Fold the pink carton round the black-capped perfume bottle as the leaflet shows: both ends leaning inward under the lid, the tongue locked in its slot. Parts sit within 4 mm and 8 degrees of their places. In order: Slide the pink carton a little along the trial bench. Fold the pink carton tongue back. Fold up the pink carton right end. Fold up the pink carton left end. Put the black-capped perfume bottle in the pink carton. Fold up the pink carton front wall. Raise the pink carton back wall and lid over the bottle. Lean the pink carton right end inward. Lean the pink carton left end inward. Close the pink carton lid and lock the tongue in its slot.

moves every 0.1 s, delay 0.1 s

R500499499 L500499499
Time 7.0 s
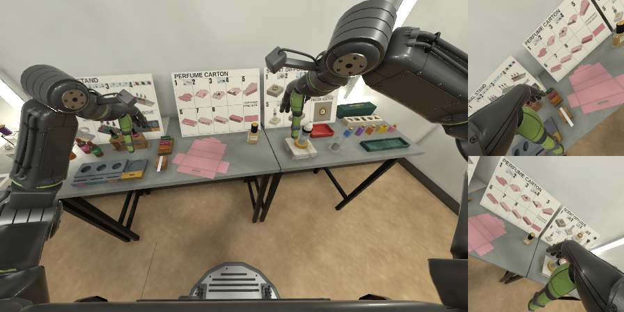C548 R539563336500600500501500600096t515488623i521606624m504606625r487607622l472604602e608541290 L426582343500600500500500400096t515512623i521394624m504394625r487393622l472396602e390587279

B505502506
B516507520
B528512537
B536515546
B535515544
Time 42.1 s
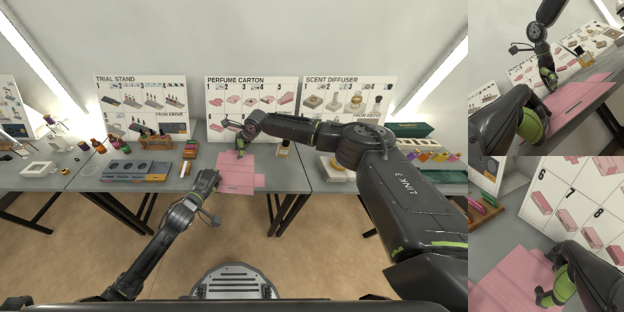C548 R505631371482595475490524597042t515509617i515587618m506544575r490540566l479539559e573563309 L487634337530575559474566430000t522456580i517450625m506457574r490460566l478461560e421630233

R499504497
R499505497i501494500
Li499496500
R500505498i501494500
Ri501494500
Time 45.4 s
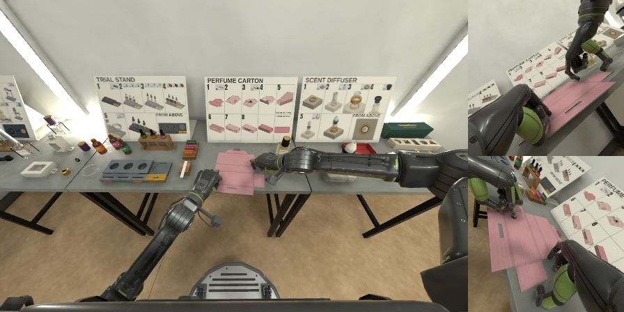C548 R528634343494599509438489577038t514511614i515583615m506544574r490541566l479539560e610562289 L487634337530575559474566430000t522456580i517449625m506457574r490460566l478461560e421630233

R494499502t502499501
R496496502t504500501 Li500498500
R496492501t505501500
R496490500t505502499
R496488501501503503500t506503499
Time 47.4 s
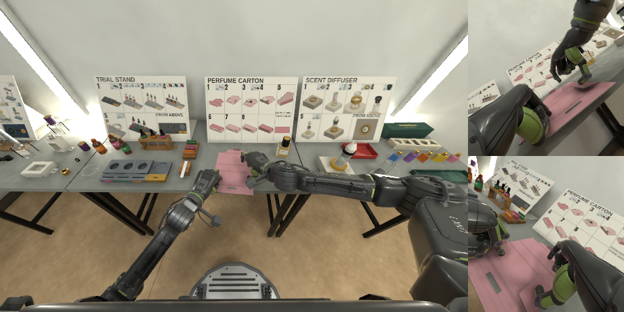C548 R513630347471591529469463588039t516510614i515583615m506544574r490541566l479539560e606582287 L487634337530575559474566429000t522456580i517449625m506457574r490460566l478461560e421630233

R501510500503503502500 L494474505497502502500i500498500
L491475508495505504500i500499500
Rt500496502 L490483509493508506500
L492491509491510508500
Rt500496503 L492494508490511509500i500498501
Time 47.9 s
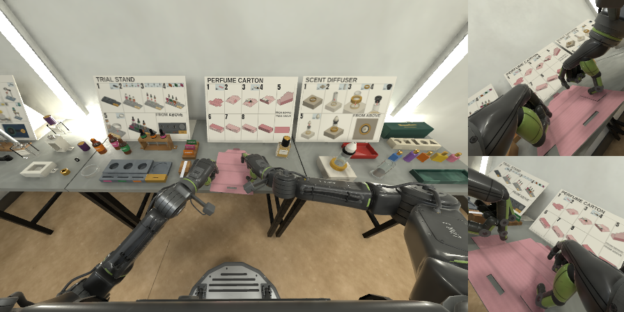C548 R512631346469589534475458587036t515513612i515583615m506544574r490541566l479539560e606586285 L483624340528581551464558427000t521456580i517453624m506457574r490460566l478461560e410624247

Rt500495503 L491495508490511509500
R500509501 L490496509490510508500i500499500
L490496510490510508500
Rt500494503 L490497511490511508500
L490497511490511508500
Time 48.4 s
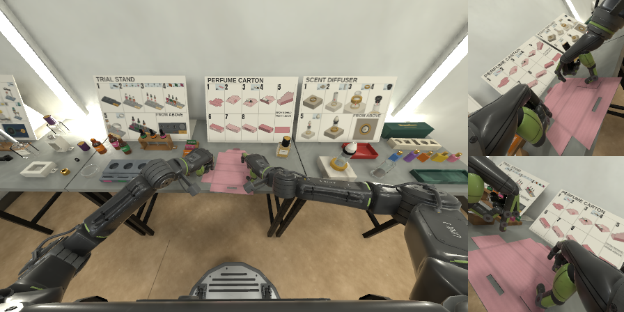C548 R512631346469589534475458587036t515512613i515583615m506544574r490541566l479539560e606586285 L478622343521593530442536427000t521456580i518454624m506457574r490460566l478461560e398609266

L490497510490511508500
Rt500494502 L490497510490510508500
L492497508492508507500
Rt500493502 L495498506494506505500
L497499503
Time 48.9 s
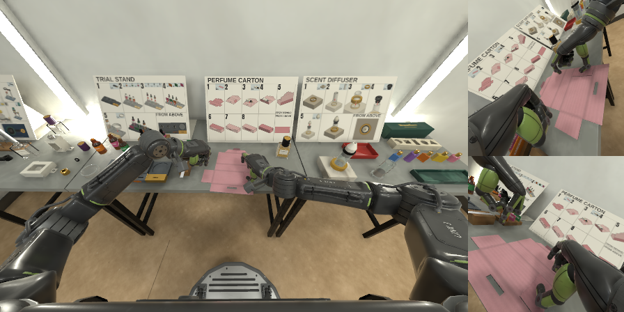C548 R513631346469589534475458587037t515512613i515583615m506544574r490541566l479539560e606586285 L473620347510599510424514436000t521456580i518454624m506457574r490460566l478461560e397598279

hold
Rt499493502 L500499500500500500500
hold
L500500501
Lt499499506i498490503
Rt499493501 Lt497508529i497476505
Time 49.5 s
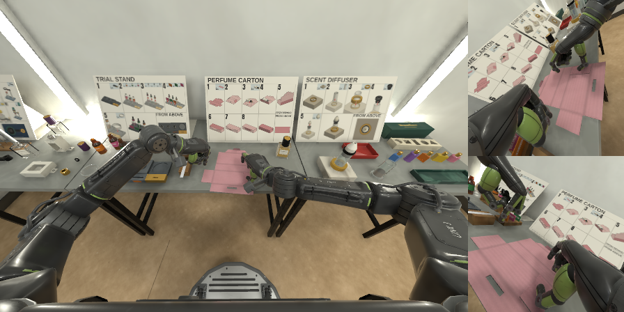C548 R512631346469589534475458587037t515512613i515583615m506544574r490541566l479539560e606586285 L472620348508599507422510438000t521456580i518454624m506457574r490460566l478461560e398597280

Lt495533543i497457503
Lt495551534i499451497l501500500
Rt499494502 Lt497545514
Lt499526500
Lt499510497
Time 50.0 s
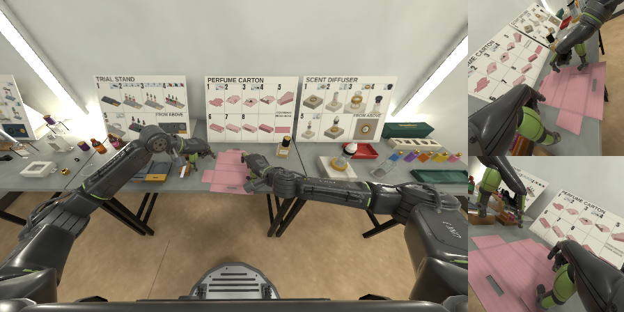C548 R512631346469589534475458587037t515511612i515583615m506544574r490541566l479539560e606586285 L472620348508599507423510438058t515502625i515400626m506457574r490460566l479461560e398597280

Rt499495501
Lt500502499
Lt500497501i500502501
L500503501t500485500i500512501
Rt500495501 L500508501t500483497
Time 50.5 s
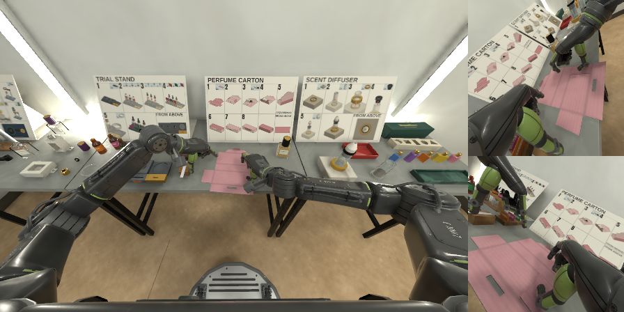C548 R512631346469589533475458587037t515511612i515583615m506544574r490541566l479539560e606586285 L472620348508599507423510438070t515511623i515396624m506457574r490460566l479461560e398597280

Rt500496501 L501511501t500486494i500512496
L501513501t500493494i500510490
L500514502t500496494i500506492
Rt499497501 L500515503t500498498i500502498
L500515503t500493497i500504501m500500499r500500498l500500499
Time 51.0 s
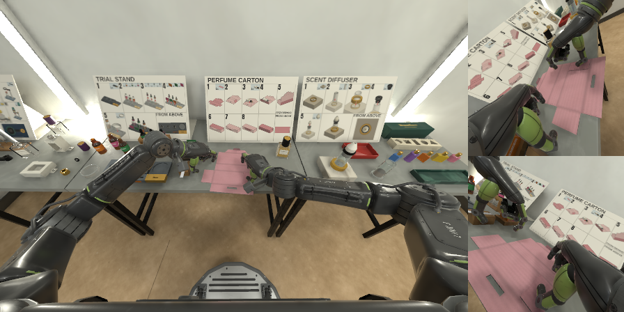C548 R512631346469589533475458587037t515512611i515583615m506544574r490541566l479539560e606586285 L472626348508599507423510438039t515491617i515416617m506457574r490460566l479461560e398599279

Rt499496501 L500515502t498499499i500501498m500499500r500499500l501500500
L500514500t500501499
Rt499495502 L501511500m500500501r500500501
L503507500t501501499
L506504499
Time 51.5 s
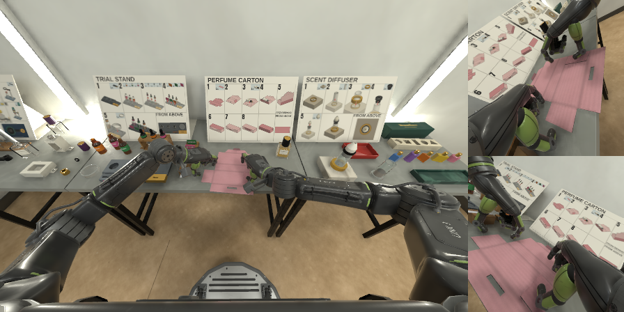C548 R512631346469589533475458587037t514512611i515583615m506544574r490541566l479539560e606586285 L472634349508599507423511438038t515489614i515417615m506456574r490460566l479461560e399601277

Rt500494501 L509503499t501500500
L510502500
L507499500
L504496500t503500501
Rt500494502 L503493500
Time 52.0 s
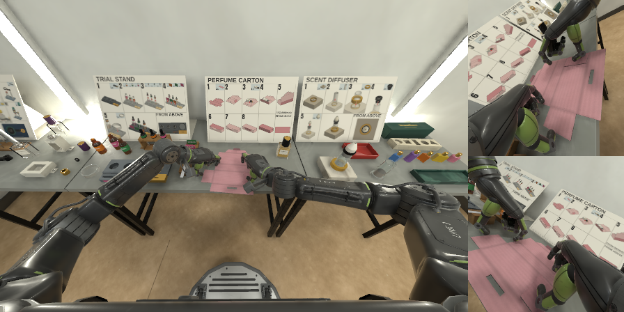C548 R512631346469589534475458587037t515511611i515583615m506544574r490541566l479539560e606586285 L475634349507600507422510438039t513490614i515417615m506457575r490460566l479461560e402602279

L503490499t504499500
Rt500493502 L503489499500498497500
L504487500500495495500t505498499
Rt500493501 L506487500501494494500e497499497
Rt500493501 L508488500501494493500
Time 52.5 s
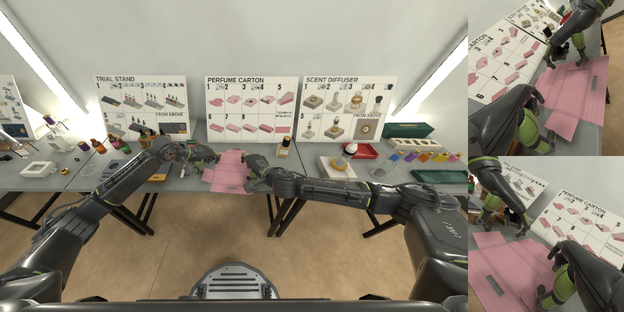C548 R513631346469589534475458587038t515511611i515583615m506544574r490541566l479539560e606586285 L476629349511599507425513435039t513491615i515417615m506457575r490460566l479461560e401602279

Rt500493501 L511490499501494493500t506497499
Rt500492501 L513493499502493493500
L515497499502493493500t506497499
Rt500491501 L515504499502494493500
L514509499502494494500
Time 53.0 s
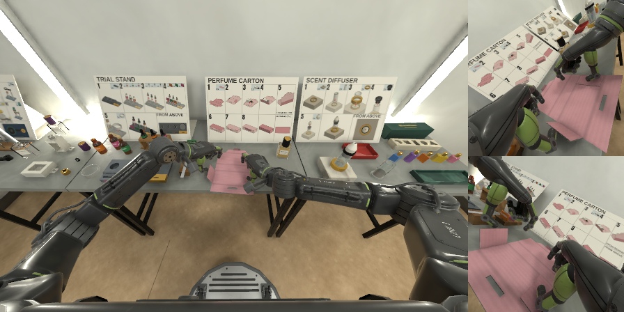C548 R513631347469589534475458587038t514510610i515583615m506544574r490541566l479539560e606586285 L481624350521597512435523428036t517488613i515417615m506457575r490460566l479461560e402603277

Rt500491501 L512512500502494494500t499502502
L512509500503494493500t498502502
L510506499503494493500t498502502
L509507499503494494500t498501501
L508510499503495495500
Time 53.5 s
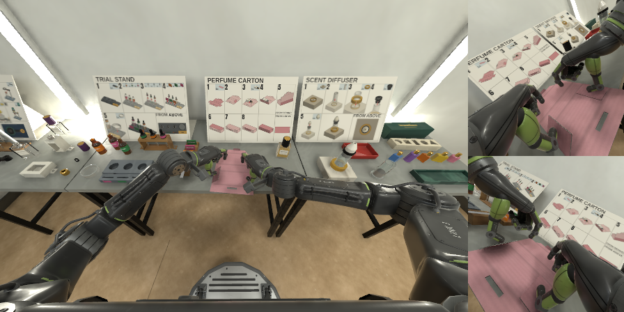C548 R512631347469589534475458587039t515510610i515583615m506544574r490541566l479539560e606586285 L487628349531593518446533422037t518489614i515417615m506457575r490460566l479461560e406611272

L505511499504495495500t498500500
L501512500504494494500
L500509500
hold
L500508502500499500500t500503502
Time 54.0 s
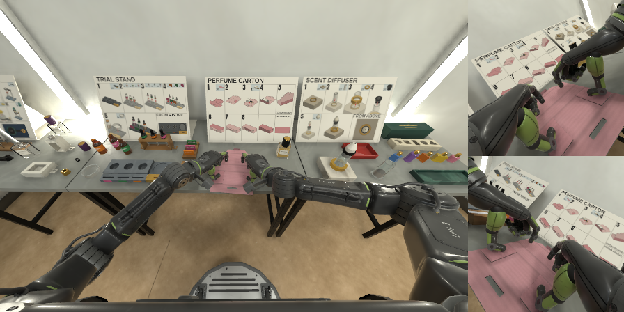C548 R513631347469589534475458587038t515510610i515583615m506544574r490541566l479539560e606586285 L490631349537589527457542420036t515487613i515417615m506457575r490460566l479461560e409617266

Lt500504502
Lt499504502
L501508501
R500497499t501491501 Lt499504502
R500481499 Lt499505502
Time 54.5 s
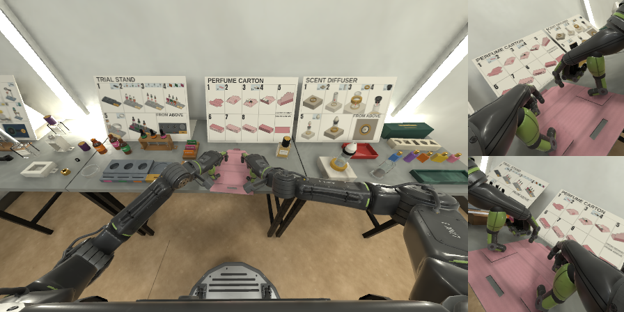C548 R512631347469589534475458587039t515510611i515583615m506544574r490541566l479539560e606586285 L490631349537589527458542420036t515488613i515417615m506457575r490460566l479461560e409617265

R504467502502499499500
R511462503503497496500t500503502e512471503 Lt499505502
R515470503507493490500t500507502
R516483502511489483500t500508502 Lt499506502
R519492502513487479500
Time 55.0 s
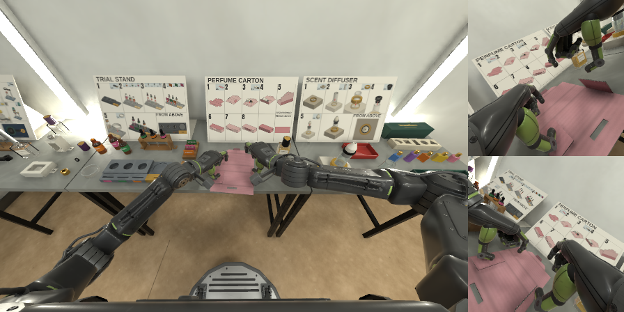C548 R517616347477589539463455581042t515507613i515583615m506544574r490541566l479539560e610576286 L490631349537589527458542420037t515488613i515417615m506457575r490460566l479461560e409617265

R522495504513487478500
R524496504513487478500
R524497504514487479500
R524498505514487479500
R524499505513487479500e511484489
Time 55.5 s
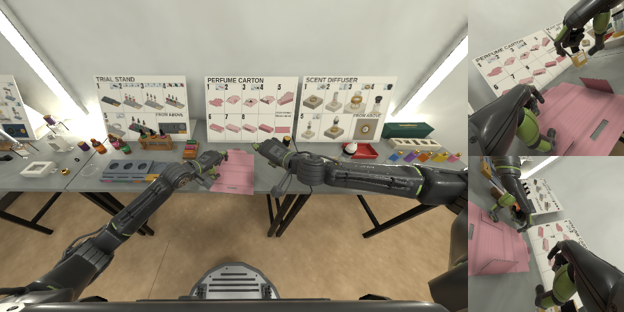C548 R531613350501581559427460556038t516510614i515583615m506544574r490541566l479539560e617566281 L490631349537589527458542420037t515489613i515417615m506457575r490460566l479461560e409617265

R523500504513487479500e510485489 Lt499506502
R522501504513487478500
R526504505513487478500
R531509507513487479500 Lt499506501
R529511507511489482500
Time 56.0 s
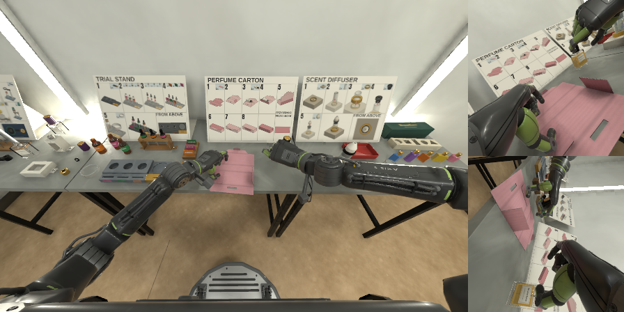C548 R545613353513560579405485527038t516510614i515583615m506544574r490541566l479539560e623559274 L490630349537589527458542420037t515489614i515417615m506457575r490460566l479461560e409617265

R522510505508492487500
R513506503505495492500
hold
R500500501
Lt499505501
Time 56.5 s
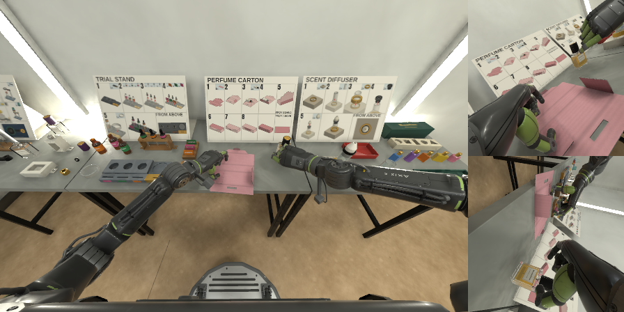C548 R554616355514548587401500515038t516510614i515583615m506544574r490541566l479539560e625560268 L490631349537589527458542420037t515489613i515417615m506457575r490460566l479461560e409617265

hold
hold
Lt499504501
R498499501
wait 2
Lt499503501
Rt500499501i500502502m500500502
Rt501494506i502508507m499502516
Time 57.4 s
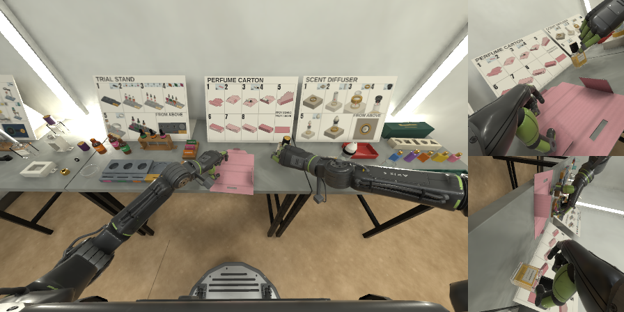C548 R553616355514548586401500516038t516510614i515583615m506544574r490541566l479539560e625560269 L490631349537589527458542420037t514489612i515417615m506457575r490460566l479461560e409617265

Rt501487509i504516509m499515536
Rt499482507i506517506m500547545
Rt499486503i506512502m501557532
Rt501492500i505505500m501544512
Rt500496500m501521501 Lt500503501
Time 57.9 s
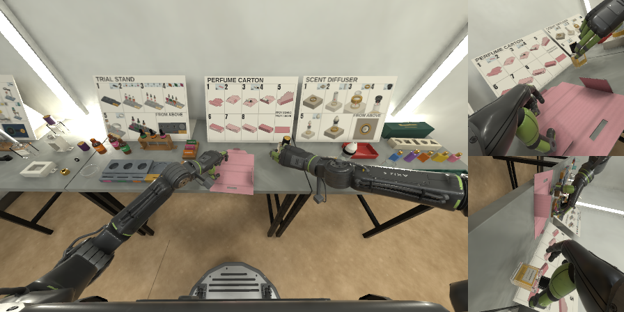C548 R553616355514548586401500516094t515491623i522605624m506594626r490541566l479539560e625560269 L490631349537589527458542420037t514489612i515417615m506457575r490460566l479461560e409617265

Lt500504501
hold
R500500501t499513501i500492501m500491500 L499504500
R501502505i500488501m500488500 L499491500
R503505509t500506501i500492500m500489500 L497477500501500499500
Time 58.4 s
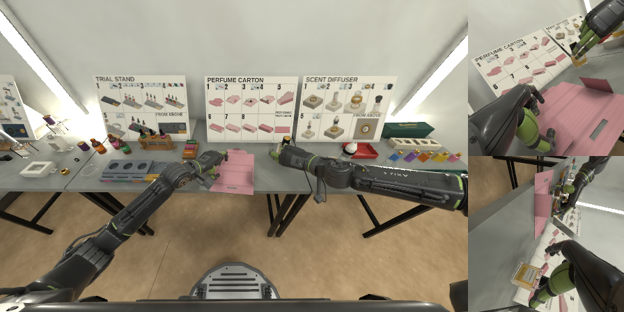C548 R554616355514548586401500516092t515494624i524600626m506600625r490541566l479539560e625560269 L489631349537589526457541419038t515489612i515417615m506457575r490460566l479461560e409617265

R503506511i500496500 L491467496504499500500t500503500
R503506512t500499499i500498500 L484469490507497501500t501499501
R502506512t500503500i500498500 L478477486511495501500t501497501
R502507513t500501500m500499500 L473485484514493501500
R502507513t500507501i500496501m500495500r500500498l500500499 L471489484514492501500
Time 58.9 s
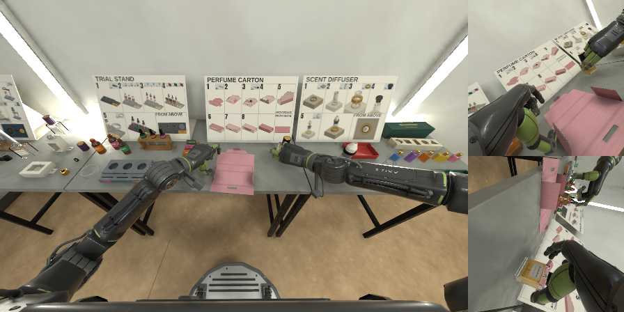C548 R555621362514549586401500516078t515499625i524593625m506593625r490541566l479539560e623562271 L482616345534585540462551423039t515490614i515417615m506457575r490460566l479461560e404615261

R502506512t500501500i500499500m500499500r500499500 L473491485514493502500
R501504510t500507500i500496500m500497500r500500499 L479493487511494502500
R500503506t500499499i500502499m500503500r500500501l501500500 L486495489507496501500
R500501502 L493497494504498500500
Ri500503500
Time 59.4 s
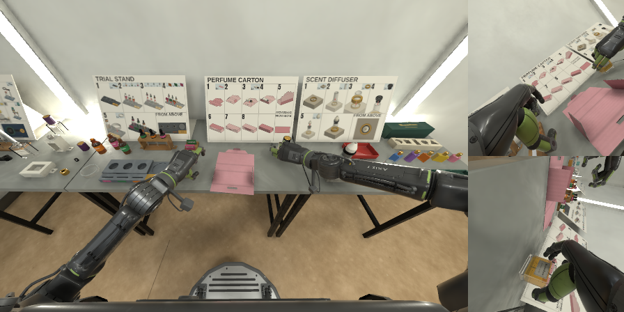C548 R556624367514549586401500516072t515504625i524591625m506591625r490540566l479539559e621565274 L470612339527576559468565431038t515489614i515417615m506457575r490460566l479461560e399618243

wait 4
L499500499
R500498498
hold
R500499499
hold
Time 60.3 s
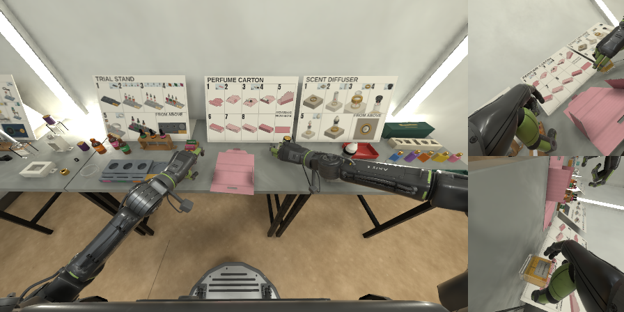C548 R557624367514549586401500516076t515502624i524593625m506592625r490540566l479539559e621565274 L470612339527575560469566431038t515489614i515417615m506457575r490460566l479461560e399618242

Rt500503500i500498500m500498500
Rt500513500i500488500m500488500
Rt500513500
Rt500512500i500489500m500488500
Rt500505500i500498500m500497500
Rt501518497i499491499m500491498r500500498l500500498
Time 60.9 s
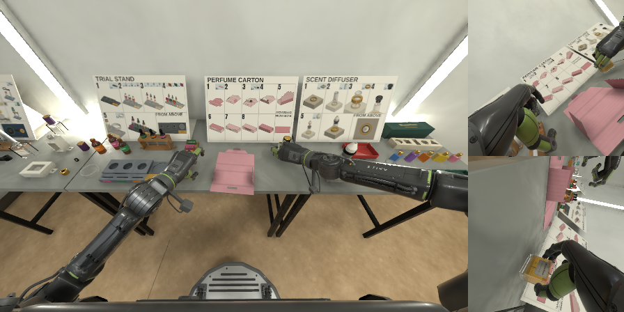C548 R556624367514549586401500516050t515515624i524580626m506580626r490540566l479539559e621566274 L470613339527575560469566431038t515489614i515417615m506457575r490460566l479461560e399618242

Rt503534491i499483497m499484495r500500497
Rt504540487i498479496m499480494r500500497l501500497
Rt503536489i498481497m499482495r500500497
Rt503535489i498480496m500481494r500500497l501501497
Rt503530492i499483497m500484496r500500497
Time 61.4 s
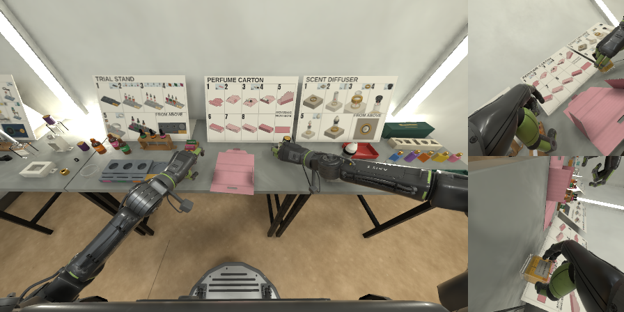C548 R557624367514549586401500516046t515518624i523579625m506579625r490540562l479539556e621565274 L470613339527575560469566431038t515489614i515417615m506457575r490460566l479461560e399618242

Rt502524494i499486498m500487497r500500497l500500498
Rt501519496i500489498m500489498r500501497l500500498
Rt501514498i500492499m500492499l500500498
R499488500498501502500t501511499i500493500m500493499r500501498l500501498
R499473500496504506500t501511499i499494500m500494499
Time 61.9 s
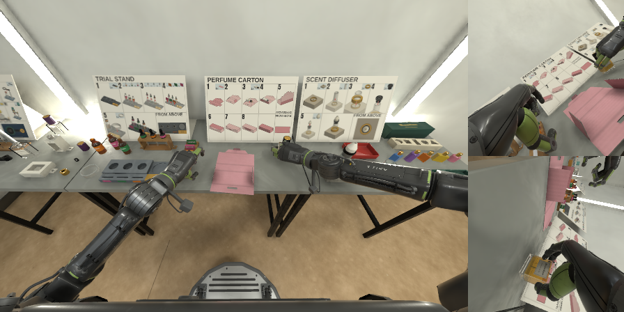C548 R556623367514549586401500516047t515516624i524578625m507578625r490541558l479540552e621565274 L470613339527575560469566431038t515489614i515417615m506457575r490460566l479461560e399618242

R494467497494508509500t500513498r499501498l500501499e500471504
R486473493492509510500t500515498i499493499m499493499l500501499
R483482492491510510500t500516497i499492499m499493498r499501499
R485491493491510511500t500518497i499491499m499491498r500502499
R486494493491510511500
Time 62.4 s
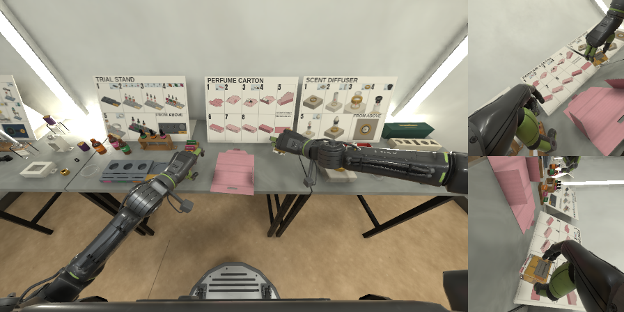C548 R551612365516563576406486532047t516516625i524578626m506578626r490542556l478541551e621554277 L470613339527575560469566431038t515489614i515417615m506457575r490460566l479461560e399618242

R485495493491510511500r500501500
R483495492492510511500m500492498 L500499499
R483496492492510512500
R482496492491510512500
R482496491491510511500
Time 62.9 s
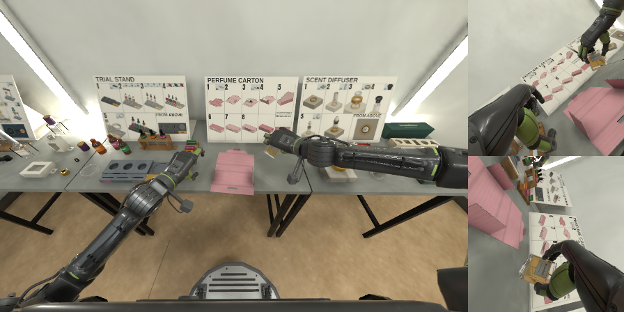C548 R542611361513578561420473553047t516516625i523578626m506578625r490543556l478542551e618554281 L470613339527575560469566431038t515489614i515417615m506457575r490460566l479461560e399618242

R482497491492510511500
R482497492492510511500e491500511
R483496492491510511500
R482496491491510511500t499517497
R482496491492510511500
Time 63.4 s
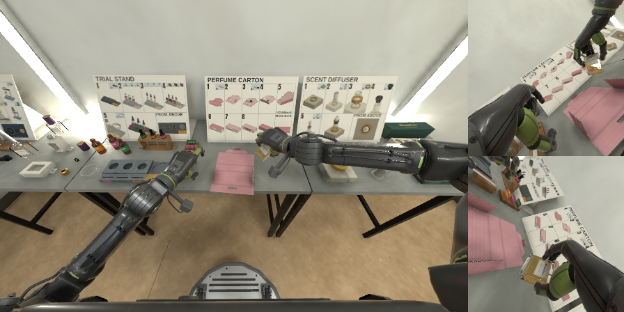C548 R532610356506590544438468572047t515516625i523578626m506578625r490543556l478542551e613554286 L470613339527575560469566431038t515489614i515417615m506457575r490460566l479461560e399618242

R484497492492510511500
R484498492491510512500
R484497492491509512500
R484498491491509511500
R484499491492510511500
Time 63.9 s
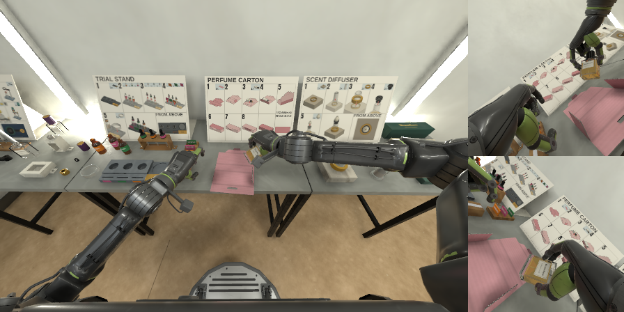C548 R523610351491595528460470587047t514516624i523578626m506578626r490543556l478542551e609557290 L470613339527575560469566431038t515489614i515417615m506457575r490460566l479461560e399618242

R484499492492510511500
R485500493491510511500
R484502492491510511500e491505507
R481504491491510511500e488509508
R480506490491510512500e486511508
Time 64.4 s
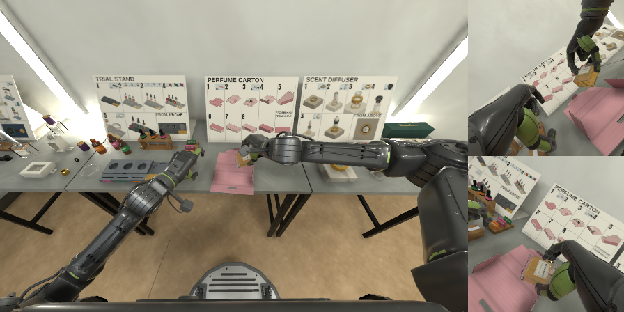C548 R513611347475596516484480597047t514516624i523578626m506578626r490543556l478542551e604562294 L470613339527575560469566431038t515489614i515417615m506457575r490460566l479461560e399618242

R481508491492510512500t502517497i500492499
R482509491492510511500
R482510491491510511500
R485508492492508510500
R490506493495506507500
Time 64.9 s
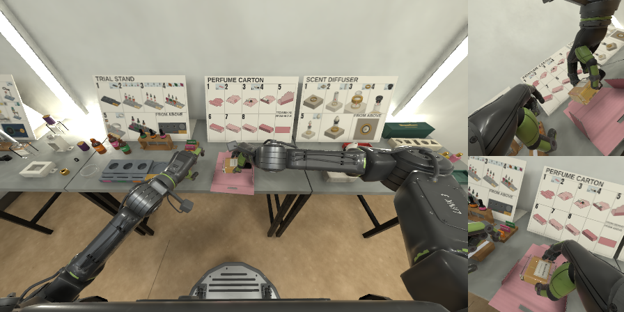C548 R501617342456590506506496600047t514516624i524578626m506578626r490543556l478542551e597570298 L470613339527575560469566431038t515489614i515417615m506457575r490460566l479461560e400618242

R495503496497504504500
R498502498
hold
hold
Rt503517497
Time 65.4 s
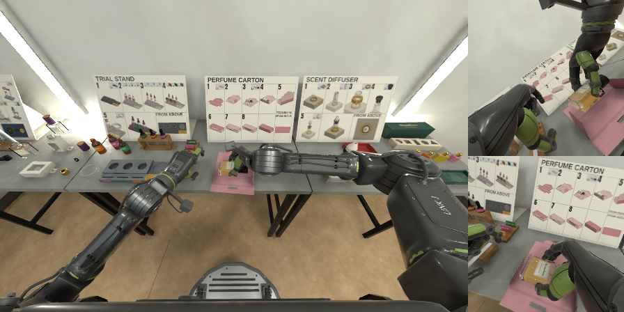C548 R499618341452588505511500599047t514516624i524578626m506578625r490543556l478542551e595573298 L470613339527575560469566431038t515489614i515417615m506457575r490460566l479461560e400618242

hold
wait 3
R501499499
hold
hold
R501506498
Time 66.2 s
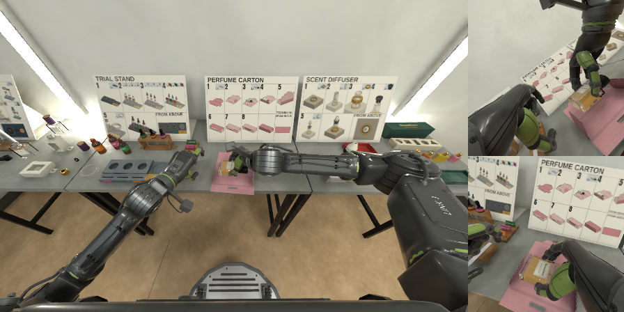C548 R499619341452588505511500599047t515516624i524578626m506578625r490543556l478542551e595573298 L470613339527575560469566431038t515489614i515417615m506457575r490460566l479461560e400618242

R502514498
R502516498
R501514499
R501510498e500505498
R501507498e500502499
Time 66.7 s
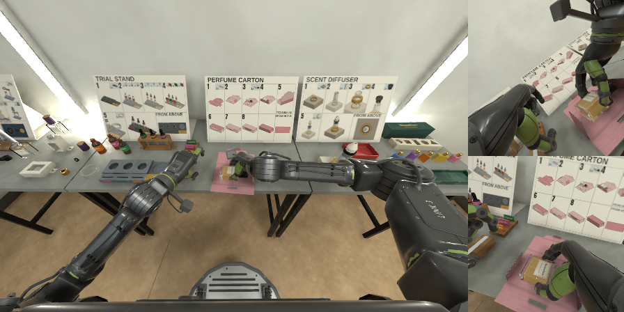C548 R500626340452588505511500599047t515516624i524578626m506578625r490543556l478542551e595578296 L470613339527575560469566431038t515489614i515417615m506457575r490460566l479461560e400618242

R501505499e500502499
R500503499e500503499
R500501500e500501500
Re499499501
hold
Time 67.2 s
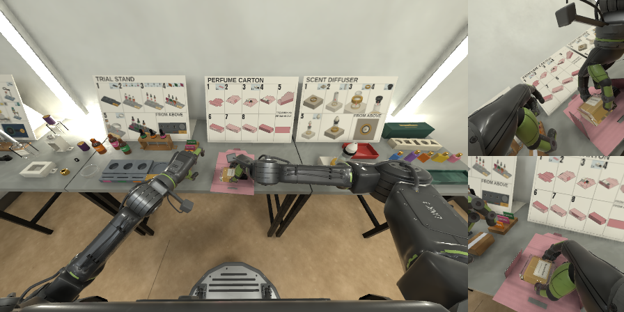C548 R500629340452588505511500599047t515516624i524578626m506578625r490543556l478542551e595579296 L470613339527575560469566431038t515489614i515417615m506457575r490460566l479461560e400618242

hold
R500496499
R500494499
R499495500
R498498500
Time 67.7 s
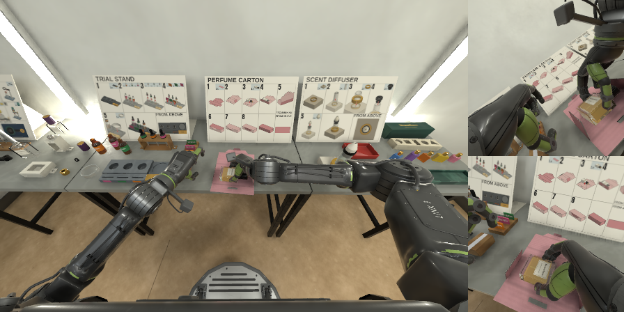C548 R500628340452588505511500599047t515516624i524578626m506578625r490543556l478542551e595578296 L470613339527575560469566431038t515489614i515417615m506457575r490460566l479461560e400618242

R499500499
R500501499
R501501499
hold
hold
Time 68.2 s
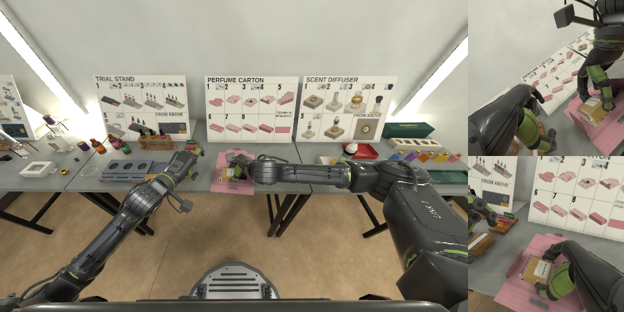C548 R499629340452588505511500599047t515516624i524578626m506578625r490543556l478542551e594579296 L470613339527575560469566431038t515489614i515417615m506457575r490460566l479461560e400618242

R500499499t501513498i499494499m500494499
Rt500505500i500498500m500498500
Rt500499500i500501500m500501500
Rt500497500i500503500m500503500
Rt500496500i500505500m500505500
Rt500484500i500515500m500516500r500498503l500499504
Ri500514500l500499503
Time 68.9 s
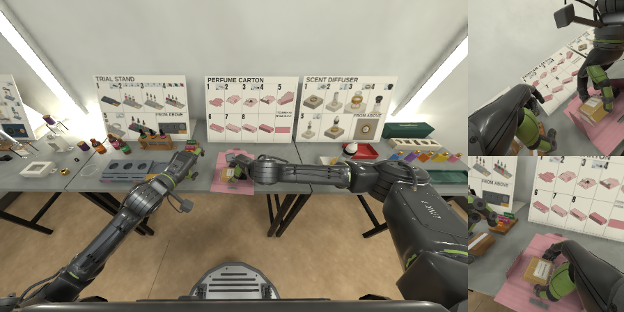C548 R499629340452588505511500599057t515511625i524583626m506583626r490543556l478541551e594579296 L470613339527575560469566431038t515489614i515417615m506457575r490460566l479461560e400618242

Rt500490499r500498507l501498505
Rr500500504l500500503
Rr500500503l500500503
R501497499r500500502l500500502
R504484498r500500502
